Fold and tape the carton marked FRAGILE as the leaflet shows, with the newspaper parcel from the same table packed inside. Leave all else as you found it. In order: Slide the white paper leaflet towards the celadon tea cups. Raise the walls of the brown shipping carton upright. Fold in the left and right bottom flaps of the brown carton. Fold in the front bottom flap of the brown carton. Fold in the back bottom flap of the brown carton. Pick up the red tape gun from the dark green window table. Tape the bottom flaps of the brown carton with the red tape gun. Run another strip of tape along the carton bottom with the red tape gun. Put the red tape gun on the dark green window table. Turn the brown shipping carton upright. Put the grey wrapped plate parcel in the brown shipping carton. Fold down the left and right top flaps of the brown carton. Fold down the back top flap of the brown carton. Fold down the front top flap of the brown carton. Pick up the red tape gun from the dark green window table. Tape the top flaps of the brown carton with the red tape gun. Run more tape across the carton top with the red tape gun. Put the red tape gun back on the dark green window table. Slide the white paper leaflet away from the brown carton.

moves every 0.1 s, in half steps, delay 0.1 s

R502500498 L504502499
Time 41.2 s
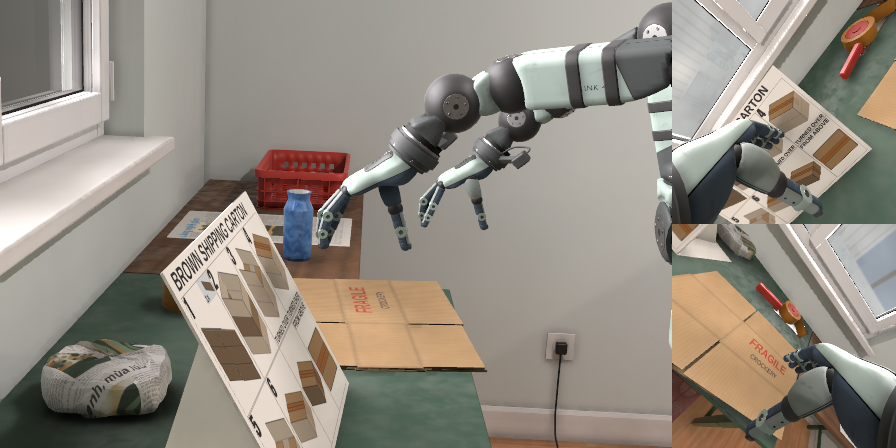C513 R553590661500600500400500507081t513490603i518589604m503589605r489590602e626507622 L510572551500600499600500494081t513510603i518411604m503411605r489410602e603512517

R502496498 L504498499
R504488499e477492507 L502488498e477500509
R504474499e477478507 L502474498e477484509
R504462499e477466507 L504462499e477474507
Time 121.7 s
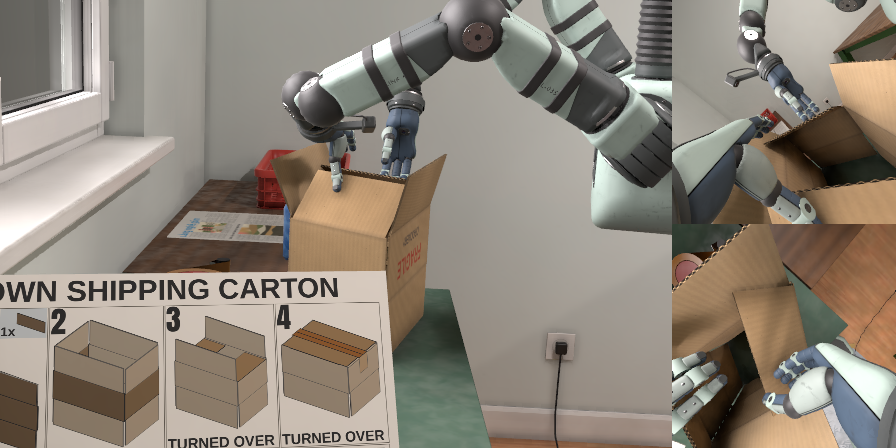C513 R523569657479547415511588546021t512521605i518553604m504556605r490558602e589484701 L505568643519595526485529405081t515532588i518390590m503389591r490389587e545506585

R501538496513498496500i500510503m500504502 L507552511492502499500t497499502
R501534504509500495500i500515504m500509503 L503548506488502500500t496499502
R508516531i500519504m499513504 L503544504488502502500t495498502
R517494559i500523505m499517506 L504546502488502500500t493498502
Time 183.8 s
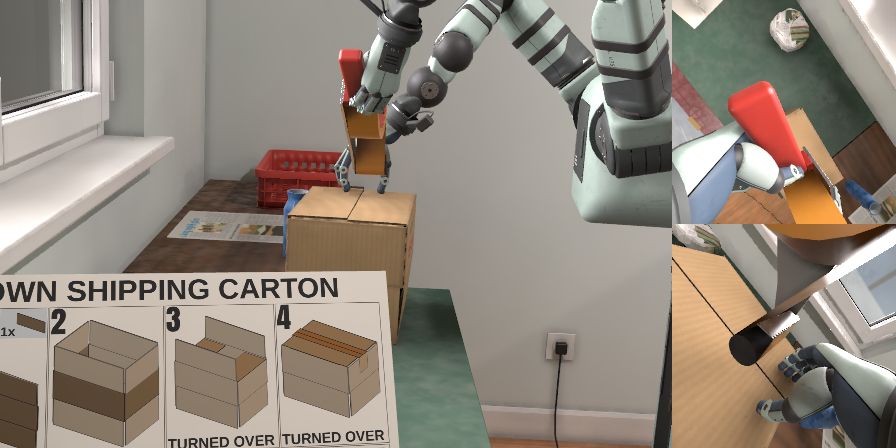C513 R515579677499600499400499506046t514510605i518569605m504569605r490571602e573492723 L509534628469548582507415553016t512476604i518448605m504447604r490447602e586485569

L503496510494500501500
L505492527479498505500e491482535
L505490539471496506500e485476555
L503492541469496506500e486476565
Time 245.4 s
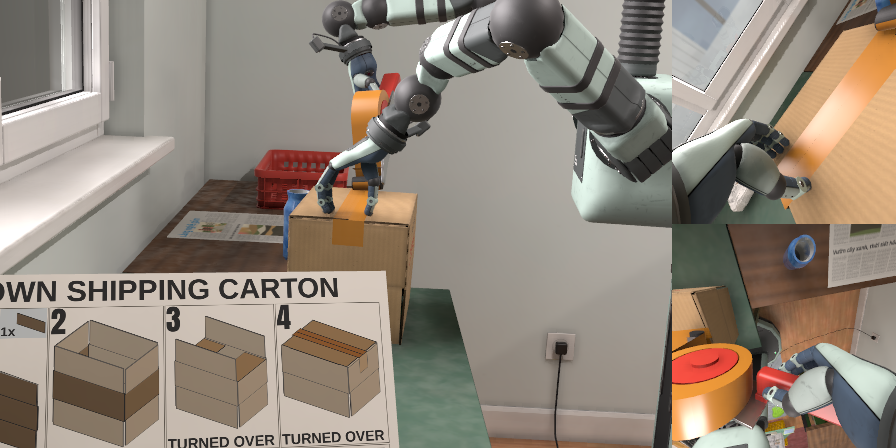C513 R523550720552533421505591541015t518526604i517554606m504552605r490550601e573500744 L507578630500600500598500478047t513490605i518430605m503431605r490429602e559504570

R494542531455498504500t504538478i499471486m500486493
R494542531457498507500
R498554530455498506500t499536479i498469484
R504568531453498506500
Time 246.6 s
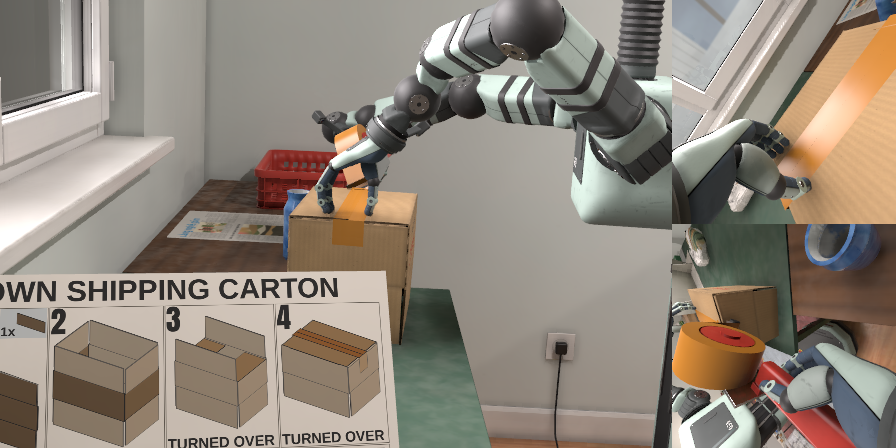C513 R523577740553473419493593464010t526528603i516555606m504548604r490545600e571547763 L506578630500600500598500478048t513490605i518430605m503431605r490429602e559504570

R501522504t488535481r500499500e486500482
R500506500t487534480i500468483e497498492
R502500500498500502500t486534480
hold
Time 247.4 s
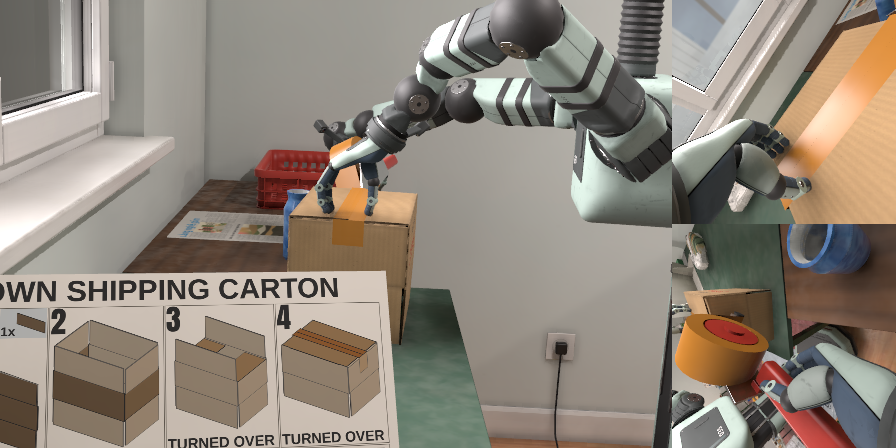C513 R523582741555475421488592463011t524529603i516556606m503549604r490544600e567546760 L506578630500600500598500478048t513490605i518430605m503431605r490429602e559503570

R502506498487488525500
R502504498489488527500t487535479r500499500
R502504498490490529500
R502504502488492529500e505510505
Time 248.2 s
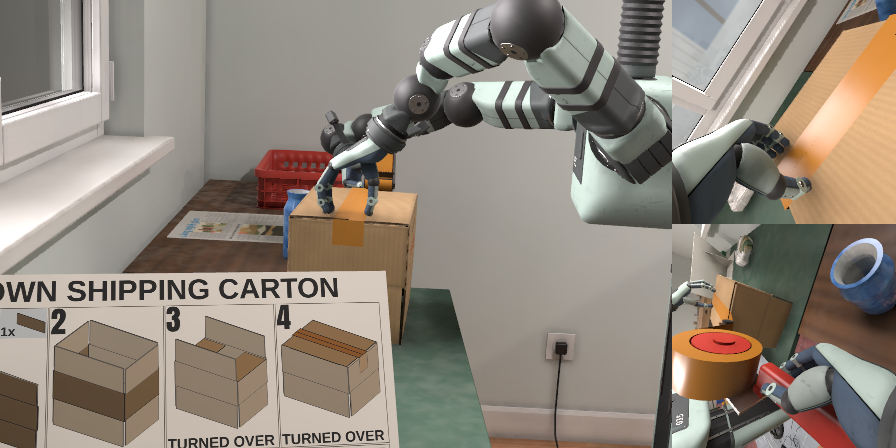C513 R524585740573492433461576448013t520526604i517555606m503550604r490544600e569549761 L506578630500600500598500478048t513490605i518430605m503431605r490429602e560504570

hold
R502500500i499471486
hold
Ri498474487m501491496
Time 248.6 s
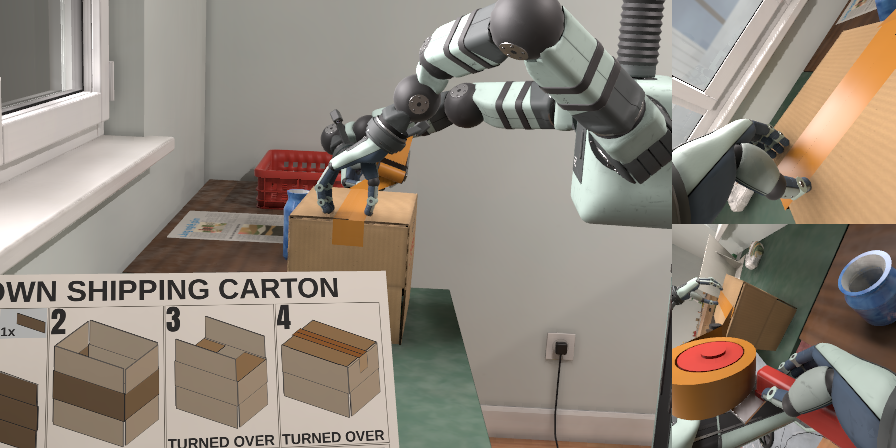C513 R524585740575494434458572446015t516524604i518552605m503550604r490547601e569549761 L506578630500600500598500478048t513490605i518430605m503431605r490429602e560504570

hold
R502500500505504495500
R504500501509508489500
R504498501512510487500t496541477i498476488r501491496
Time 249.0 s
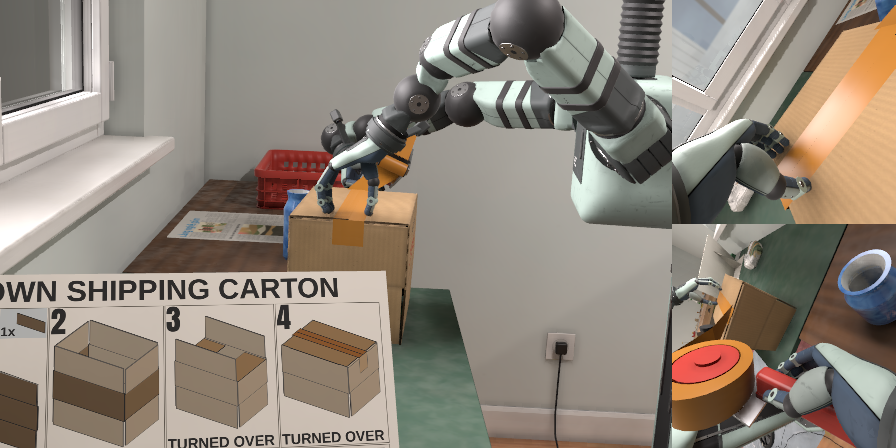C513 R524585740573494432459575449015t513523604i519552605m504551604r490549602e570547762 L506578630500600500598500478048t513490605i518430605m503431605r490429602e560504570

R502498500512512487500
R502498500512512487500
R502498498512512487500i499475487r500492496
R502498498507508491500
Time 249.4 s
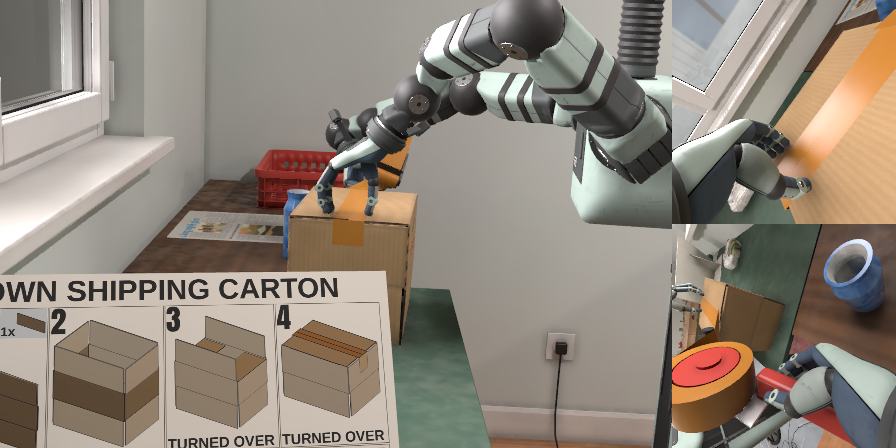C513 R524585740566494425462584460015t512523604i517552605m504551604r490549601e572541764 L506578630500600500598500478048t513490605i518430605m503431605r490429602e560504570

hold
R502500502
Ri498477489m500491497r501492497
R502500500500500500500
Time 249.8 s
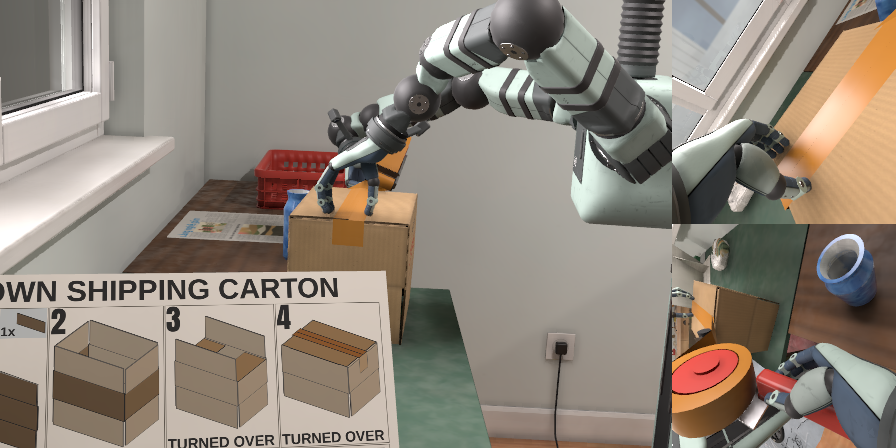C513 R524585740564495424464586463016t510523604i518551605m504551604r489550601e572540765 L506578630500600500598500478048t513490605i518430605m503431605r490429602e560504570

R500500500503502492500
R500498500506506483500t500542477i497479490
R500500500509508479500
R498500498509508479500t503542477r502490496
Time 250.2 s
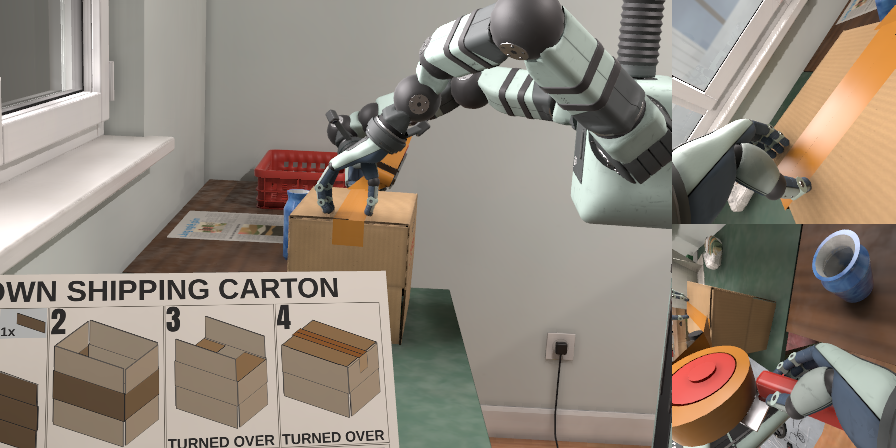C513 R524585739561493421470590468015t508523604i519551605m504551605r489551601e571539763 L506578630500600500598500478048t513490605i518430605m503431605r490429602e560504570

R500500500506504487500
hold
hold
R502498496501500492500t504541477i498478489r500491496
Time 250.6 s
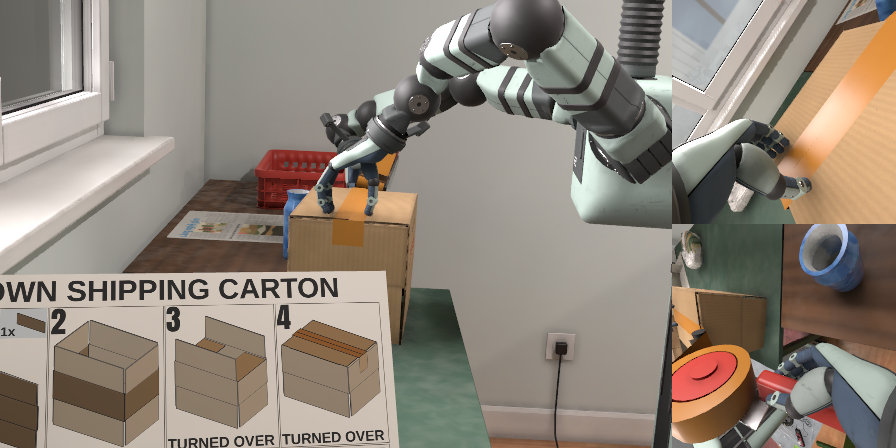C513 R524585739559492419477593473016t509523604i518551605m504551605r490551601e570539763 L506578630500600500598500478048t513490605i518430605m503431605r490429602e560504570

R501500492504500486500
R501500492506498485500
R501500494504498484500
R501500494501500490500
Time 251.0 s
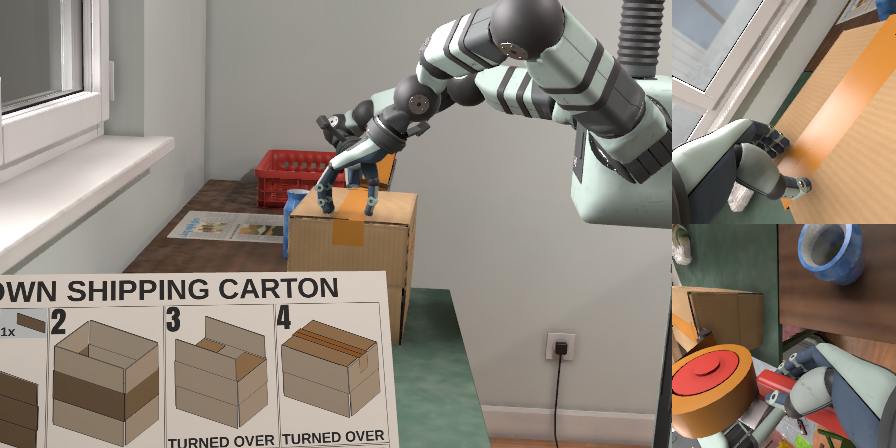C513 R523585737558489419486596477016t510523604i518551605m504551605r489550600e568539760 L506578630500600500598500478048t513490605i518430605m503431605r490429602e560504570

R501502492
R499500492t503542477i498477489
R499500492
R500498488
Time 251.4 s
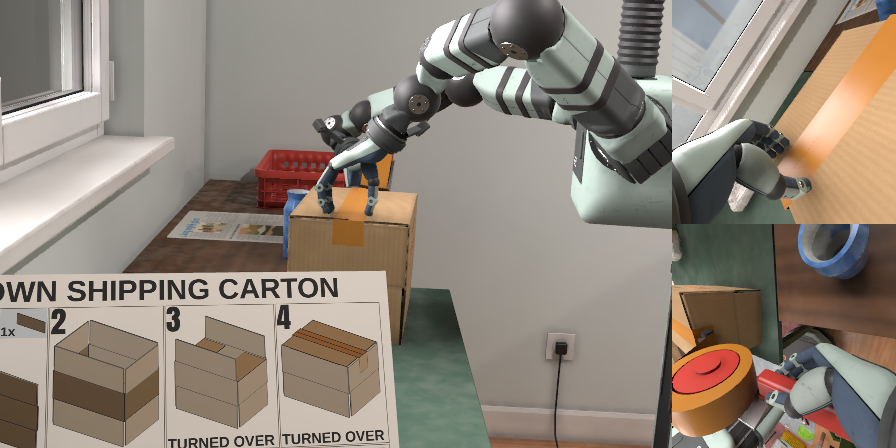C513 R523585736558488419489597478016t511523605i519551605m504551605r489550600e567539759 L506578630500600500598500478048t512490605i518430605m503431605r490429602e560504570

R502496486
hold
Rt504542476
R501500496
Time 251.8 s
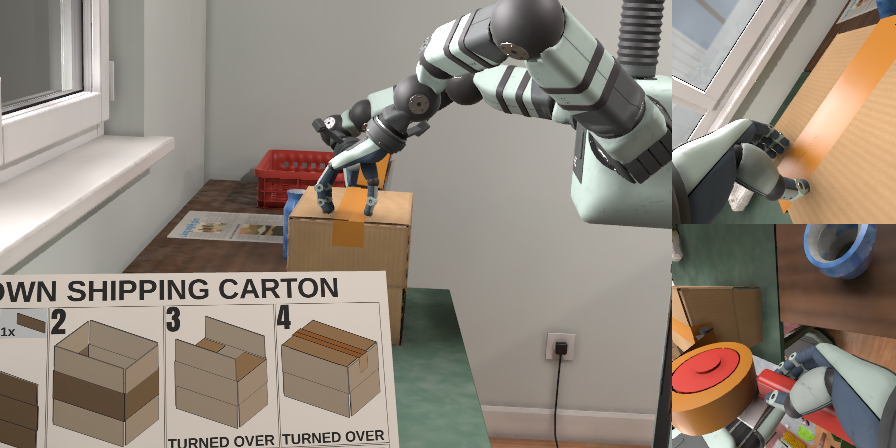C513 R523585735557488419489597478016t511523605i519551605m504551605r489550600e568538759 L506578630500600500598500478048t510491605i517430605m503431605r490429602e560504570

hold
hold
R503500504
R502502512
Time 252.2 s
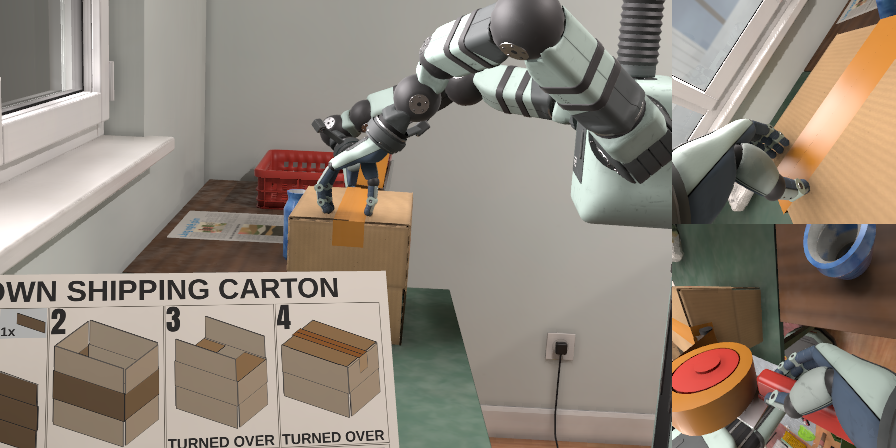C513 R523585735557488419489597478016t511523605i519551605m504551605r489550600e567538759 L506578630500600500598500478048t511491605i518430605m503430605r490429602e560504570

R502508514498500502500t505542477
R501514510498502502500
R497516506498504502500
R495516505498504504500
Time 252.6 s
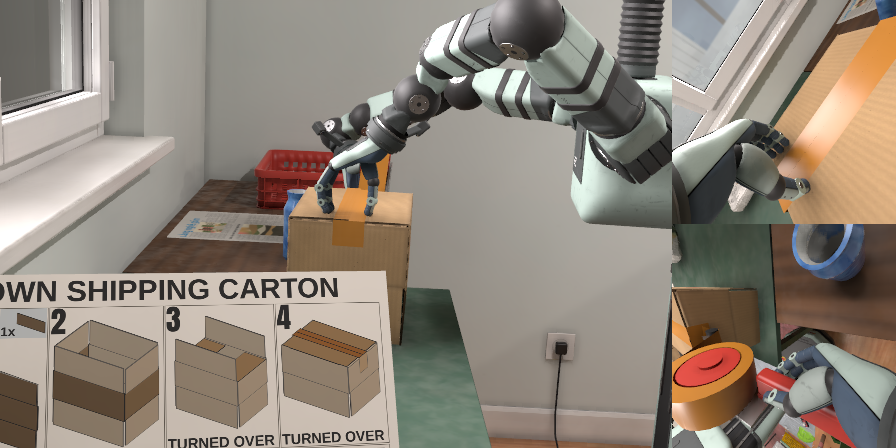C513 R522588737556489418488597478016t514523605i519552605m504551605r489548600e567541759 L506578630500600500598500478048t511491605i518430605m503430605r490429602e560504570

hold
hold
hold
R498492512503502506500
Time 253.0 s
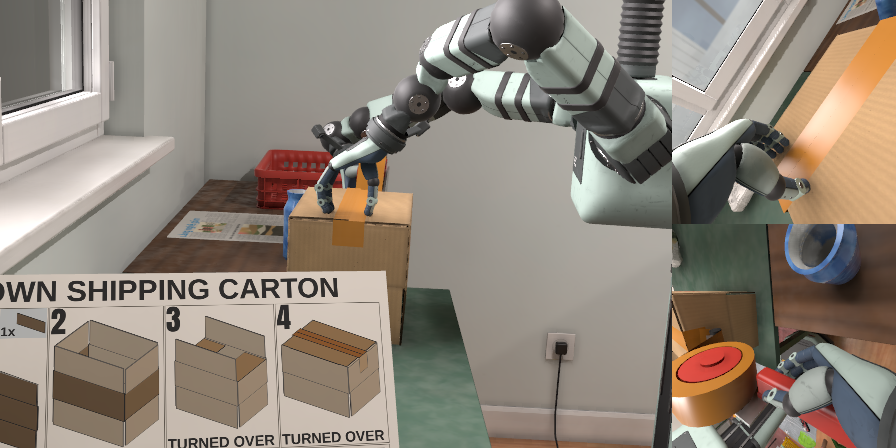C513 R522589737556489418486597478016t514523605i519552605m504551605r489548599e567542759 L506578630500600500598500478048t511491605i518430605m503430605r490429602e560504570

R495484524506504515500
R494482528506504519500
R492482527508504519500
R481470522509506523500
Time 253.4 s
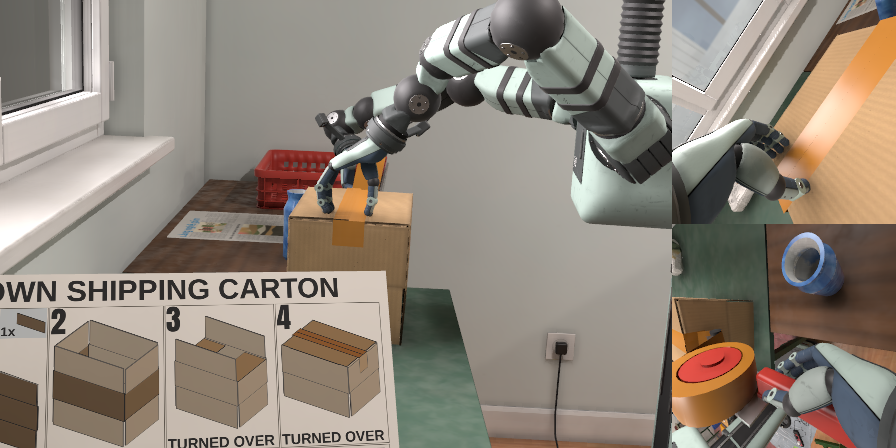C513 R520586742554502416474595485016t514523605i519552605m504551605r490548599e569537761 L506578630500600500598500478048t511491605i518430605m503430605r490429602e560504570

R470458516513508528500
R466454512512508530500t501542476i497475488m500492497r501494497
R471458508513506528500
R483474506506504517500
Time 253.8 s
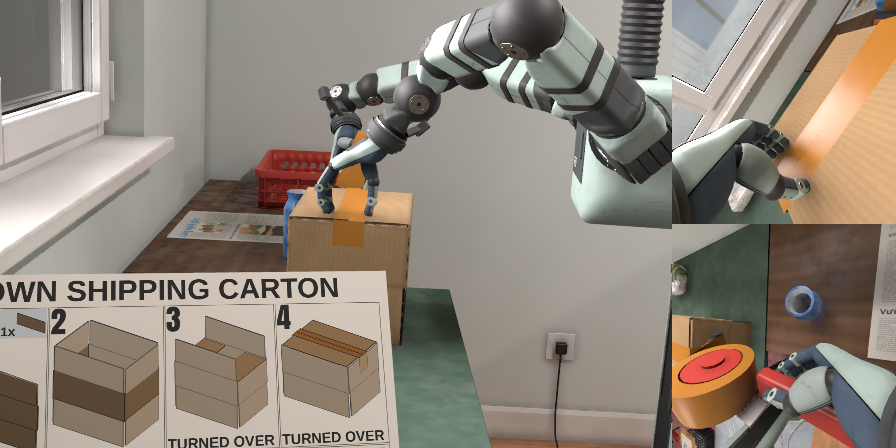C513 R513578745547521414454589497016t514523605i518552605m504551605r490547599e572528762 L506578630500600500598500478048t511491605i518430605m503430605r490429602e560504570

R496492503501502506500
R502500502
Rt500542476i498474487r501496499
R498498500498502502500
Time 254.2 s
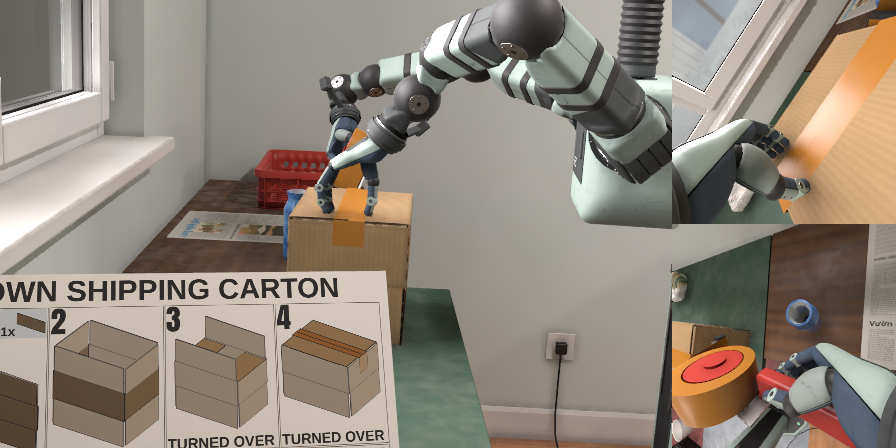C513 R512577745546524414452587499016t514523605i518552605m504551605r490547599e572526762 L506578630500600500598500478048t511491605i518430605m503430605r490429602e560504570

R476490497502504512500
R454480494507508525500
R449474491510510532500
R453474490510510532500
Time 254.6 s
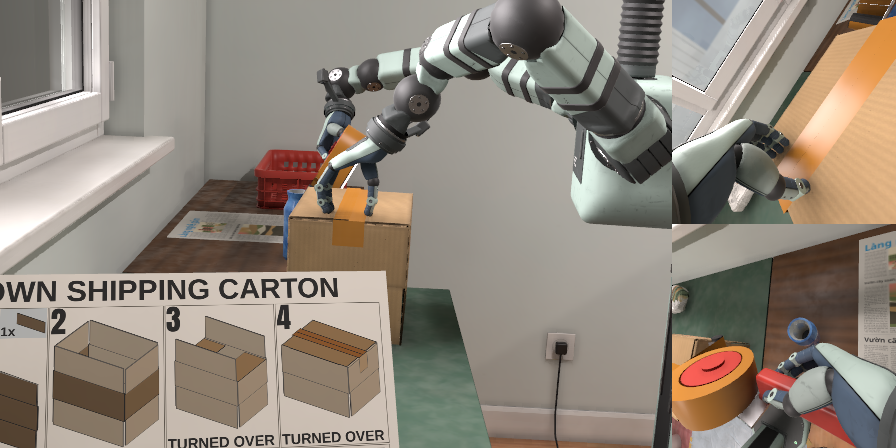C513 R503574744537535414439579506016t514523605i519552605m504551605r491548599e572524761 L506578630500600500598500478048t511491605i518430605m503431605r490429602e560504570

R451472490510512530500
R447476487510512530500
R443490473510512532500
R441506456508512533500
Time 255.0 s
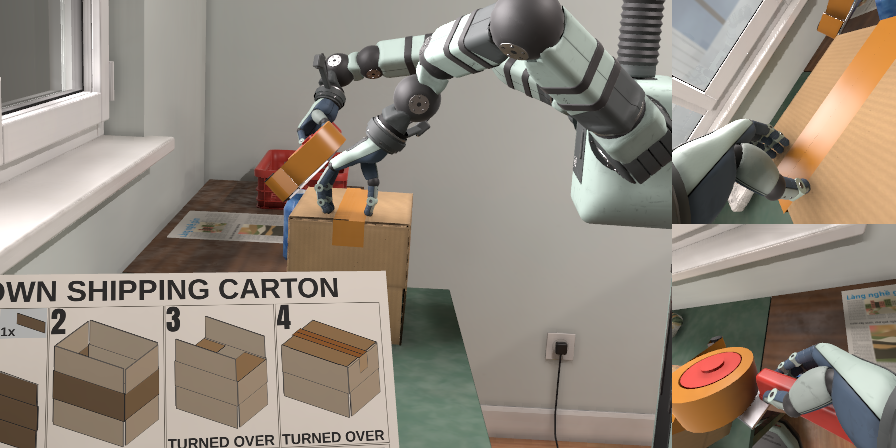C513 R490571740520550416424562519016t513523605i519552605m504551605r491548599e572519759 L506578630500600500598500478048t511491605i518430605m503430605r490429602e560504570

R440514446506512535500
R441516444506514535500e483490476
R435516439506514533500i497475488e474496464
R432516435506512533500e466512463
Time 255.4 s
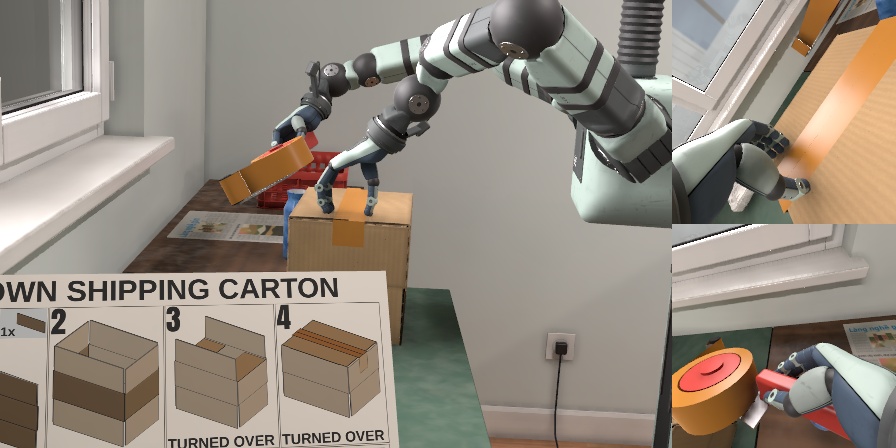C513 R475574727498558419413539530016t512523605i519552605m504551605r490549599e569518754 L506578630500600500598500478048t511491605i518430605m503430605r490429602e560504570

R438532432504510531500
R449548429501506526500
R456556422501502524500
R458554420501502524500
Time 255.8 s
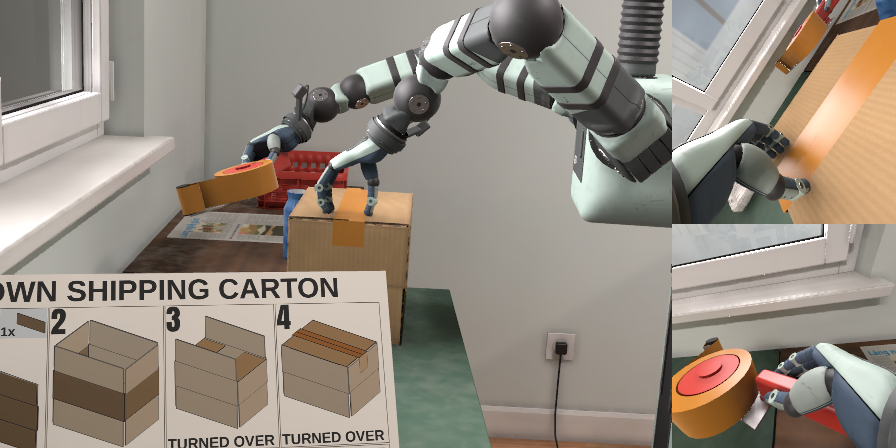C513 R462584711483559421408520535016t511523605i519551605m504551605r490549600e561525746 L506578630500600500598500478048t511491605i518430605m503431605r490429602e560504570

R458554420499504524500
R461558426499504524500
R473566446500502518500
R484574468498502512500t505543476i497477488
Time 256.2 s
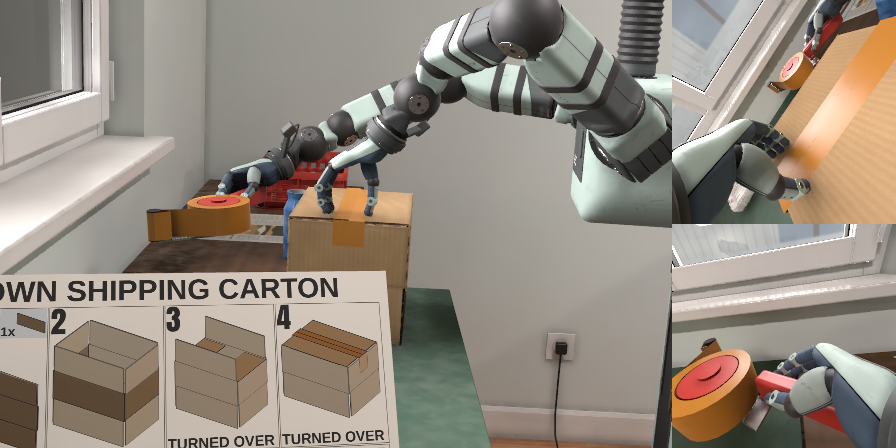C513 R453597696473557423407505536016t510523605i519551605m504551605r490550600e554539735 L506578630500600500598500478048t511491605i518430605m504431605r490429602e560504570

R489576478499502510500
R491568479499502508500
R496538487
R501510496t507543476r500493497
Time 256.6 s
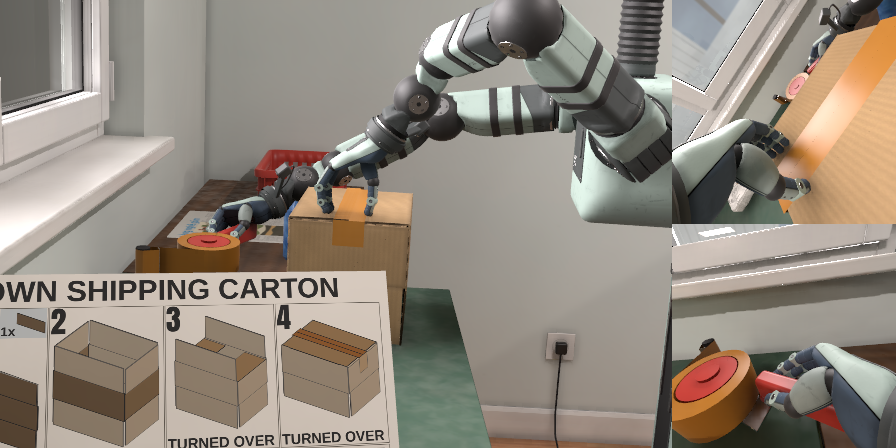C513 R451611691469556423407500537016t510522605i519550605m504551605r490550600e553554728 L506578630500600500598500478048t511491605i518430605m503431605r490429602e560504570

hold
R504498502498500502500
R504498502
hold
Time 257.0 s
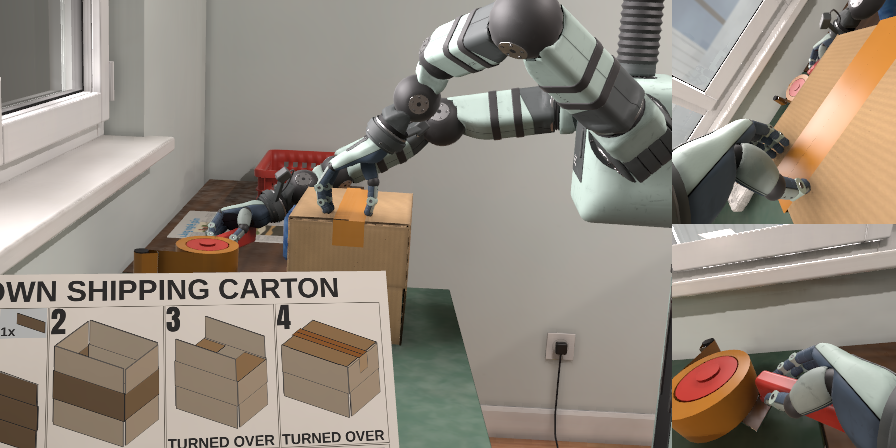C513 R450611691469556423407499537016t511522605i519551605m504551605r490550600e553555728 L506578630500600500598500478048t511491605i518430605m503431605r490429602e560504570

R506500503
R512512504494500499500
R518526504492500497500
R524534505492500497500t508543475m499492497
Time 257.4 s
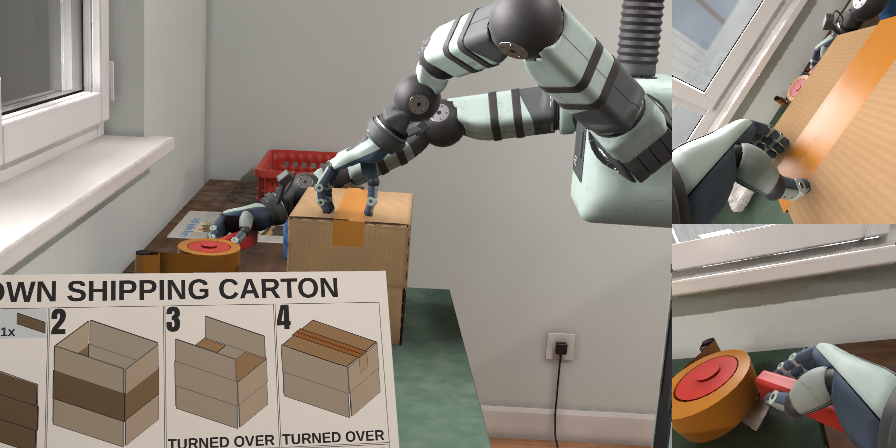C513 R452614692469555422407501537016t511522605i519551605m504551605r490550600e553556729 L506578630500600500598500478048t511491605i518430605m503431605r490429602e559504570

R522532505494500497500
R516526504
R508518501496500499500
R504516501
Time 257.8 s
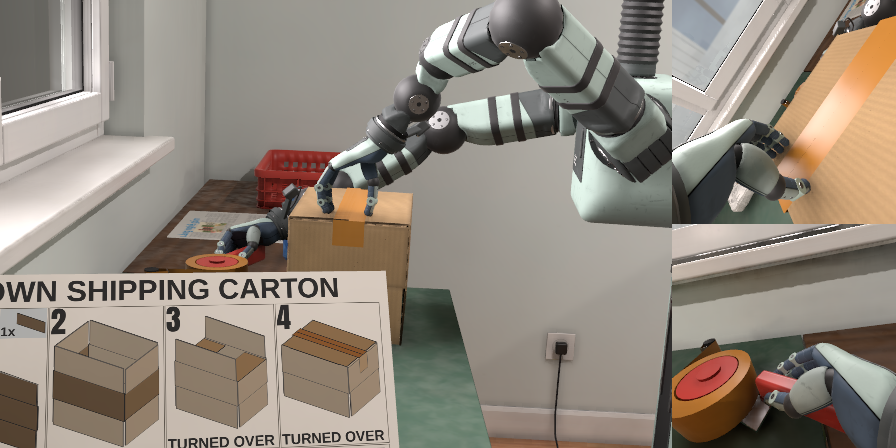C513 R455620692470554421407504537016t511522605i519551605m503551605r490550599e554560729 L506578630500600500598500478048t511491605i518430605m503431605r490429602e559504570

R502514500500500500500t506536484i498482492m501494498r501495498
R502506502t502513497i499494498m500498500r500498499
Rt499500500i499500500m500501500r499500500
Rt500500499i498501500r499500500
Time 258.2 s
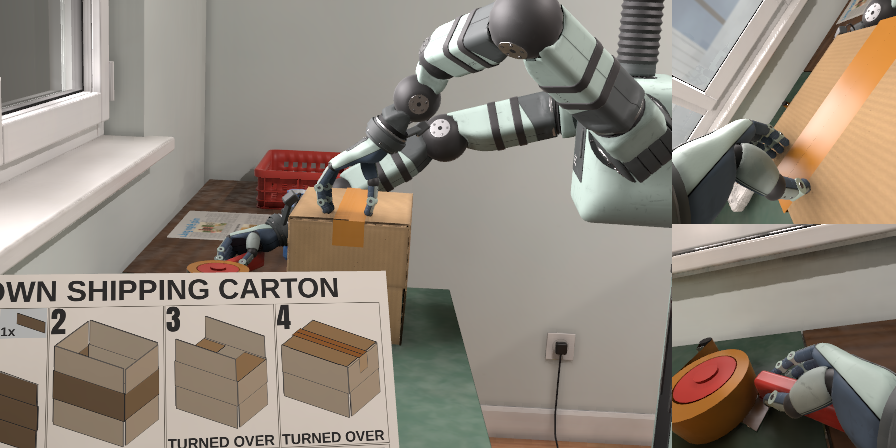C513 R455622692470555422407503537018t511520605i520551605m503551605r490550599e555562728 L506578630500600500598500478048t511491605i518430605m503431605r490429602e559504570

Ri499501500r500501500
Rt501501500i499501500m500501500r501501500
Rt501499500i499503500m500503500r501503500
Rt501496500i499508500m500507500r500508501
Rt502494499i499510500m500510500r499512502
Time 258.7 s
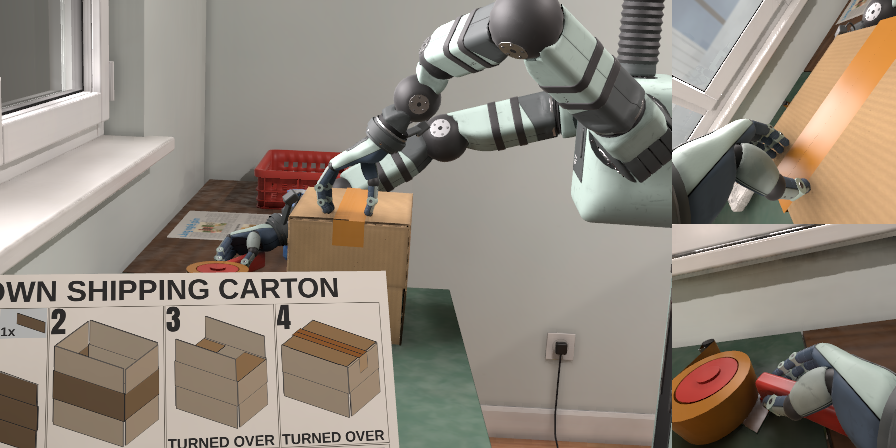C513 R455622692470554421407504537023t511518605i519554605m503554605r490553600e555562728 L506578630500600500598500478048t511491605i518430605m503430605r490429602e559504570

Rt501493499i499511500m500511500r499514502
Rt501493500i499511500m501511500r500514501
Rt500494500i499509500m501509500r500511501
Ri500505500r500506500
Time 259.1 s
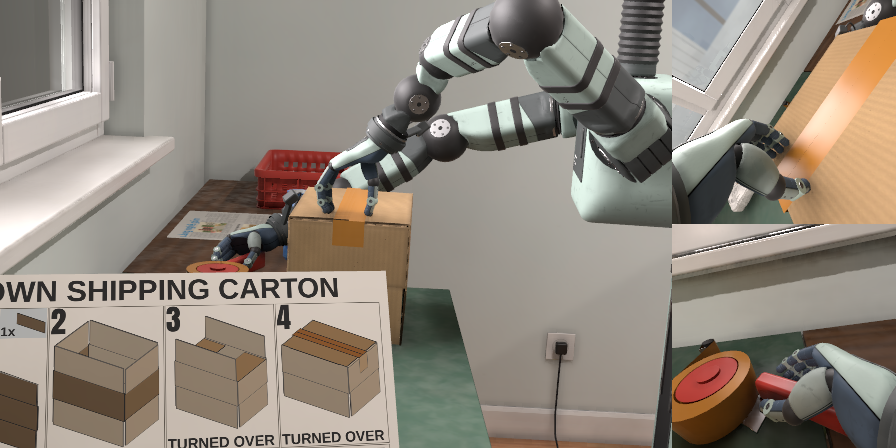C513 R455622692470554421407504537044t512511604i518567605m503567605r489569602e555562728 L506578630500600500598500478048t511491605i518430605m503430605r490429602e559504570

Rm500502500r500501500
Rr500499500
Rr500498500
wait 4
R505472507 L504488501
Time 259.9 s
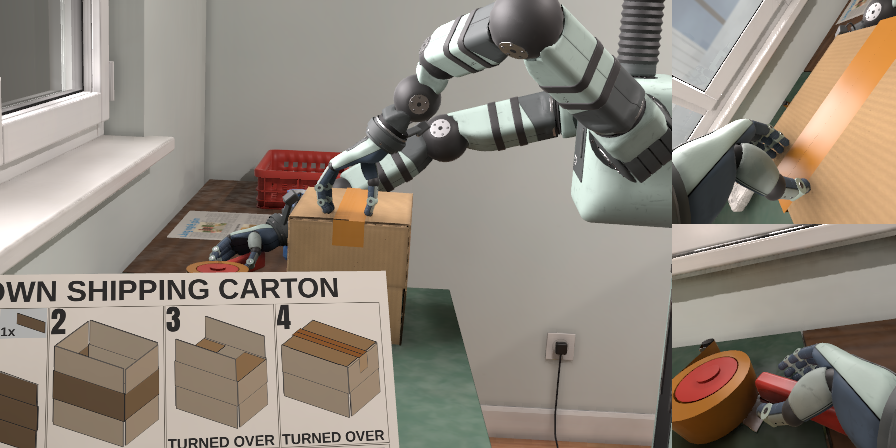C513 R455622692470554421407504537050t512508604i518571605m503571605r489571602e555562728 L506578630500600500598500478048t511491605i518430605m503430605r490429602e559504570

R510444513 L504470499
R512430520 L504456497t500501499m500499500
R514434518 L505458493502500500500
R512436516 L504470484520498499500t500501500
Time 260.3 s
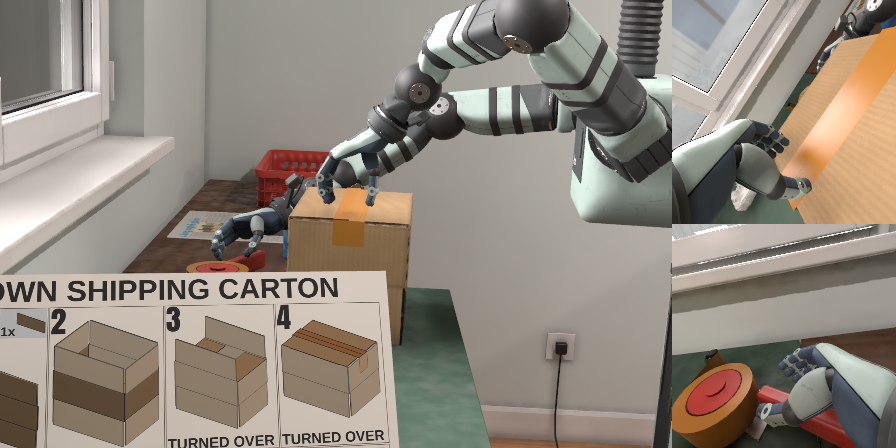C513 R457610695470554421407503538050t512508604i518571605m503571605r489571602e554547736 L507571629500600500598500478049t512491604i518430605m503430605r490429602e563501569

R514438514498498500500 L503482476541498495500
R535444512492494503500 L504488470551498494500
R557448513487492508500 L508490471553498495500
R568450519483492510500 L509488475551498496500
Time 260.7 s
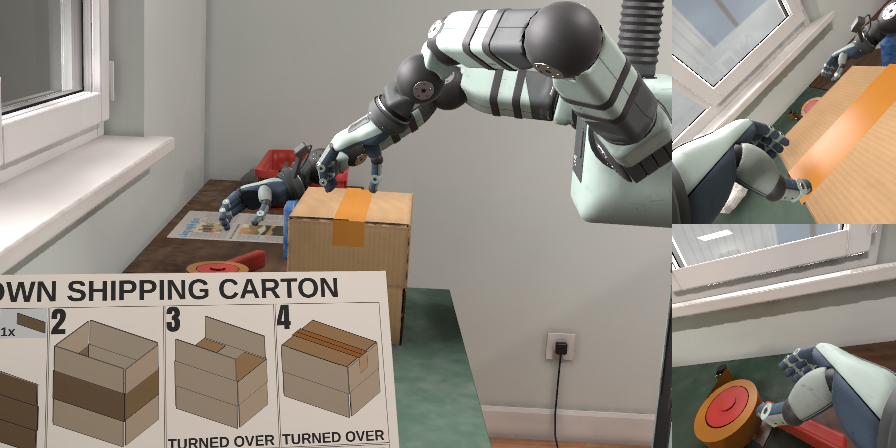C513 R462598697471551419406504535050t512508604i518571605m503571605r489571602e559535745 L507567624503595530598503480050t512492605i518430605m503429605r490429602e573515549

R568448519481490510500 L507488477551498496500
R568450517483490508500 L505490474551498494500
R569452515483490508500 L503492474551496494500t500502500i500498500m500498500r500498500
R569448515483490510500 L505498474553496495500t500505500i500495500m500495500r500495500
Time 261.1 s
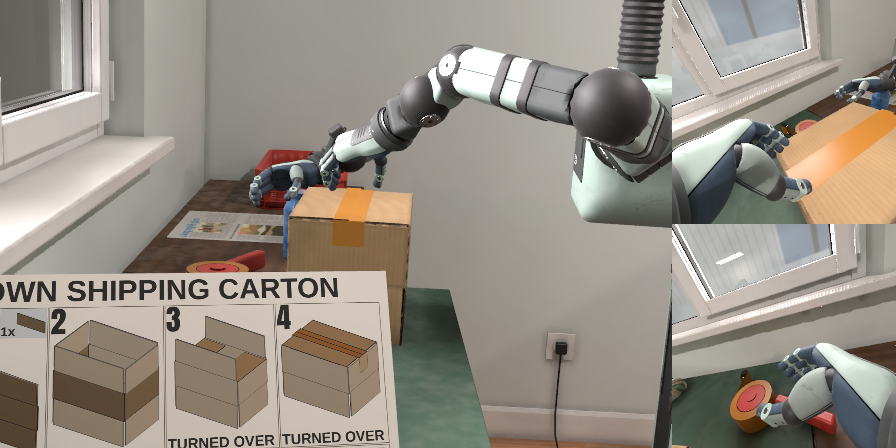C513 R477586700473538411404501529050t512508604i518571605m503571605r489571602e568528758 L508564620505577564598507484050t512492605i518430605m503429605r490429602e585533538

R571450515483490510500t501499500i500501500m500502500r500501500 L507504477553498497500
R578458504479488509500t501495500i500505500m500505500r500505500 L507508477551498496500
R590468491476488511500e545510544 L507510477551498494500
R593472484476488511500 L507512477551498494500
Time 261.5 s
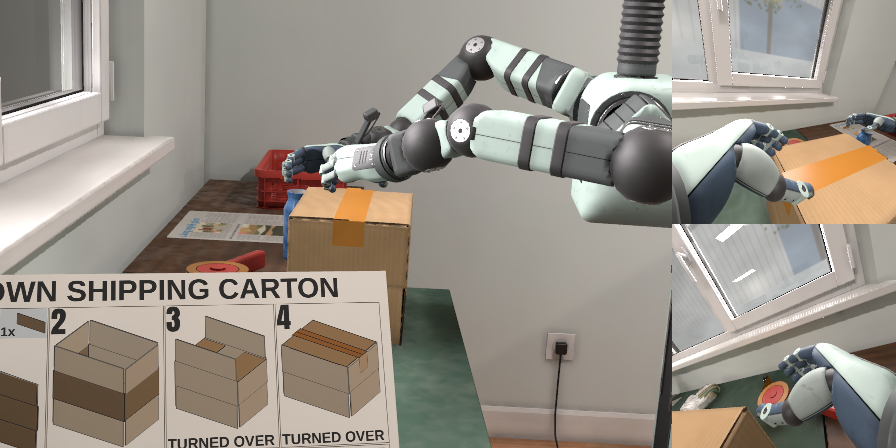C513 R493575701478522405402498522055t513505604i518573606m503574605r489574602e579527768 L509564615506546589599509489059t512497605i518425605m503424605r490424602e595546535

R593472482476488511500 L507512477551496494500
R595472484476486513500 L507512479551496496500
R591472485478488511500 L506510481549498496500
R555482493487492506500 L507504491531498498500
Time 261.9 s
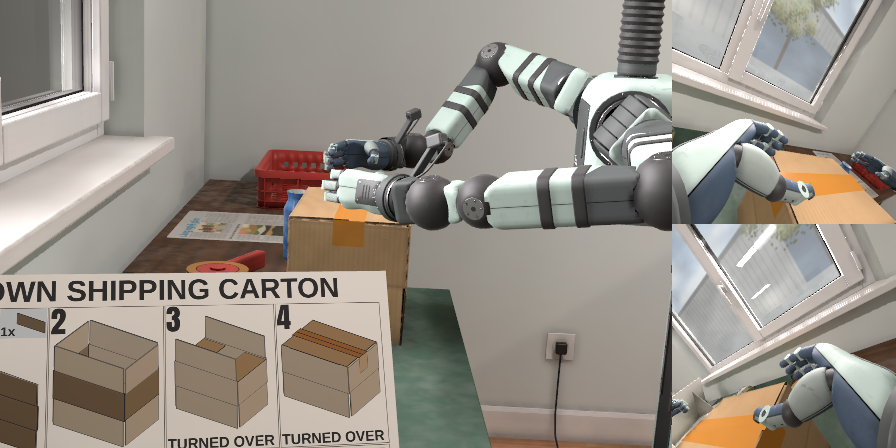C513 R514568697485504401401492514060t513503604i518575605m503575605r489576602e588531776 L510566610505509599599508494060t512497605i518425605m503424605r490424602e597549534

R520494499 L504500499
L502500502502500500500
R502502502 L502500502
hold
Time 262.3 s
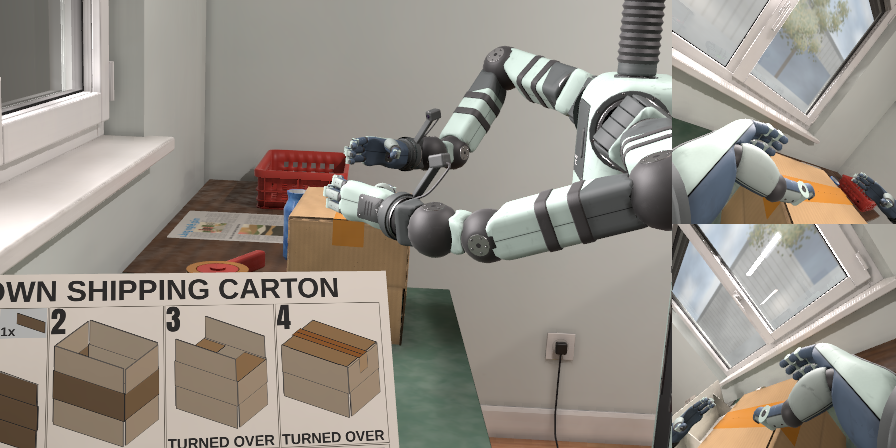C513 R519566696488500401401491512060t513503604i518575605m503575605r489576602e589531776 L511566609504500600600508496060t512497605i518425605m503424605r490424602e597549534

Lt500502500i500497501m500499500
Lt500506500i500493501m500496501r500497500
Lt500510499i500492500m500491500r500493500
Lt500511499i500490499m500488500r500491500
R502500502 Lt500508499m500490500r500492500
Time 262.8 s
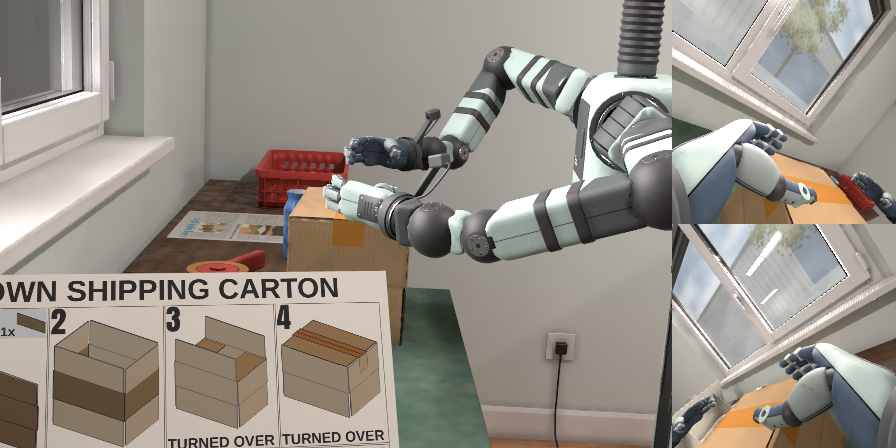C513 R519566696488500401401491512060t513503604i518575605m503575605r489576602e589531776 L511566609504500600600508496074t512504604i518417606m503418606r490419602e597549534

Li500495499r500493500
Lm500498500r500495500
hold
R502504500500500502500 L501504504500500502500t500499500i500504501m500502499r500501500
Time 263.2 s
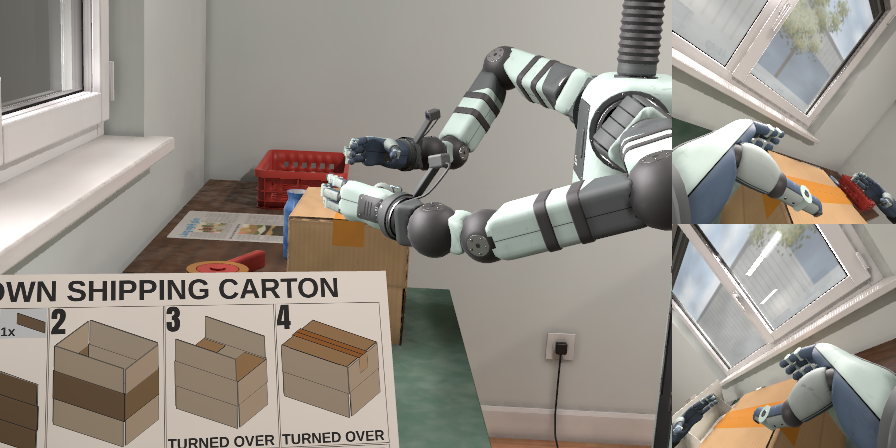C513 R518566696488500401401491512060t513503604i518575605m503575605r489576602e589531776 L511566609504500600600508496081t512510603i518411604m503410606r489411602e597549534

R494524497500500514500 L493524505500500514500t500496501i500508501m500505500r500506500
R489546493501500526500e471526488 L485546508501500526500t500492501i500510501m500508500r500509500e406468524
R483562490502500533500e444576469 L480562512502500533500t500492501i500505500m500510500r500510500e384492542
R481570490501500536500 L484568516504500535500i500505500m500505500r500504500
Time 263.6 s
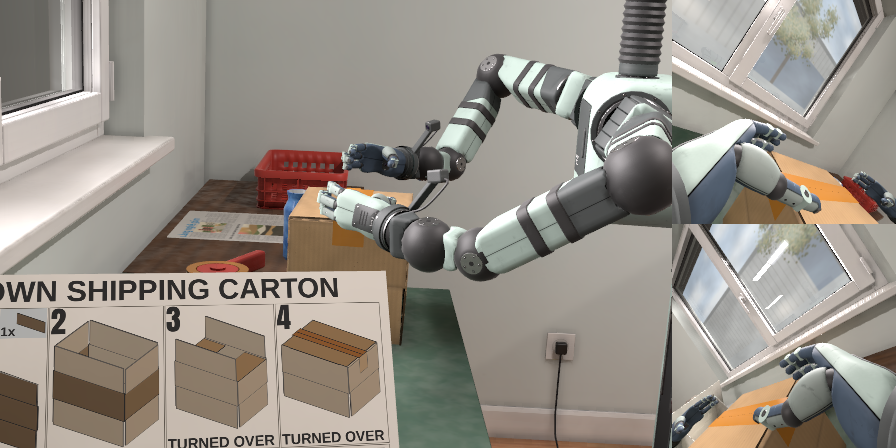C513 R517573695488500401403478512060t513503604i518575605m503575605r489576602e581541772 L508573610504501600598521495074t512504604i518420605m503417605r489418602e580545539

R487570490502500534500 L492568517506502535500t500496500i500504500m500505500r500504500
R492562497502500531500e480592469 L498562514506502531500t500496500m500504500r500503500e443586549
R496556499500500528500e499592476 L501558510505500527500t500496500i500502500m500502500e475592539
R496556499501502526500e504590472 L501556506503500527500t501483500i500509500m500505500e487596541
